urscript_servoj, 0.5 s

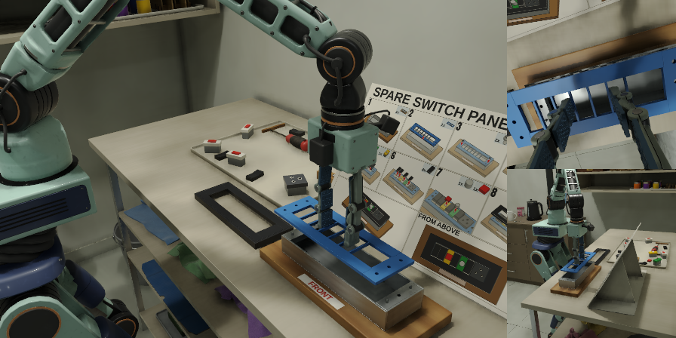R joints 43 44 -13 78 11 59 -57, 399 -454 114, 0 2 -100, -2 -100 -2, 51. Torso joints 379. Base. Camera -70 -933 545, 49 76 -44, 82 -56 -6
servoj([0.7527, 0.7736, -0.2258, 1.3670, 0.1973, 1.0343, -1.0021])
rq_move(160)
set_torso([0.379])
set_base([0.000, 0.000, 0.0000])

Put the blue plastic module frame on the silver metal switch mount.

servoj([0.7776, 0.8158, -0.2228, 1.3183, 0.2004, 1.0327, -1.0188])
rq_move(176)
